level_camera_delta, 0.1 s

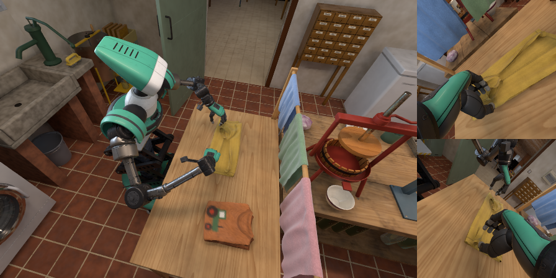R 37 831 546, 4 99 15, 22 -16 96, 30, tips 15 24 124, 21 69 125, 4 70 125, -12 70 121, -28 72 110. L 89 833 835, -1 100 1, -96 -1 27, 30, tips 15 -24 124, 21 -69 125, 4 -70 126, -12 -70 122, -27 -72 109. Base. Camera 1732, 4 76 64, 100 -5 0

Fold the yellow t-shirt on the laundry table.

R500502501500500500499t500500500i500501500m500500500l500499500 L509500477501519501500t500501500i500499500m500500500r500500500l500500500 B500500500
